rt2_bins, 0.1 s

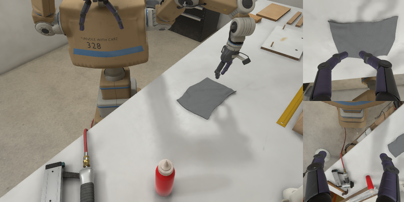R 283 24 1204, 0 0 -100, 0 100 0, 126, tips 0 -74 146, 0 74 147. L 325 524 977, -8 -8 -99, 63 -77 1, 25, tips 0 21 146, 0 -21 146. Camera 1035 156 1569, -69 5 -72, 8 100 0

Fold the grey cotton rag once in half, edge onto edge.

0 128 128 128 128 128 128 0 128 128 128 128 128 128 117 136 115 133 123 129 204 128 128 128 128 127 129
